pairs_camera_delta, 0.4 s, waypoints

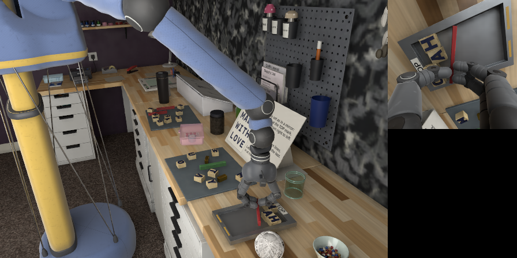R 219 261 1045, 3 91 41, -99 -2 12, 1, tips 0 -13 159, 15 10 161, -15 10 161. Base. Camera 1460, -4 -91 -41

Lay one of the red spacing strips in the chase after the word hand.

position x=+0 y=+14 z=+8 rotation rx=-0.2 ry=-7.4 rz=-3.5 grip=-1 thumb thumb_x=+0 thumb_y=+9 thumb_z=-5 index index_x=+0 index_y=-7 index_z=-3 middle middle_x=+0 middle_y=-7 middle_z=-3 | base forward=+0 left=+0 turn_left=+0.0
